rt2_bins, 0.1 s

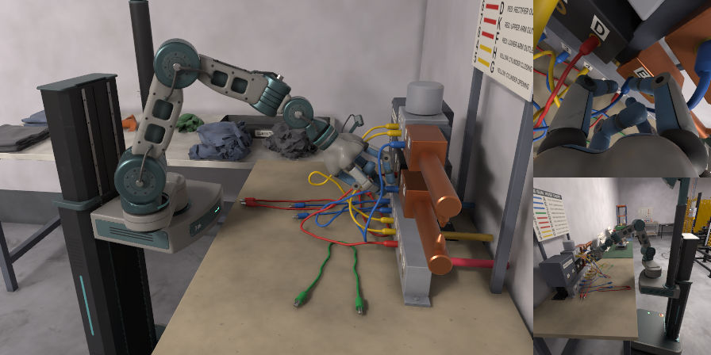R 634 58 165, 73 15 -67, 20 -98 -1, 25, tips 0 -22 157, 28 0 157, 0 21 157, 23 0 98. Base. Camera 758 -962 601, -35 86 -38, 93 36 -2

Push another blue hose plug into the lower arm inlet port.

0 128 128 128 128 128 128 232 128 137 128 128 128 128 128 121 128 128 128 128 128 128 128
